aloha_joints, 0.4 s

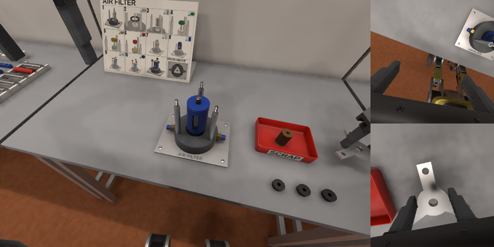R joints 92 83 -100 101 -91 82 -154, 385 -446 61, 0 0 -100, -14 -99 0, 55. L joints -16 134 43 114 -44 89 -134, 332 229 314, 0 0 -100, 0 -100 0, 110. Torso joints 407. Base. Head 5 50. Camera 117 7 426, 64 6 -77, 9 -100 0
[-0.276, 2.331, 0.748, 1.991, -0.770, 1.551, -2.333, 1.00, 1.600, 1.444, -1.739, 1.754, -1.590, 1.434, -2.687, 0.50, 0.407, 0.000, 0.000, 0.000, 0.086, 0.873]

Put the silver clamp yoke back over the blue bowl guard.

[-0.276, 2.330, 0.748, 1.991, -0.770, 1.551, -2.333, 1.00, 1.689, 1.451, -1.635, 1.772, -1.544, 1.622, -2.678, 0.32, 0.407, 0.000, 0.000, 0.000, 0.086, 0.871]
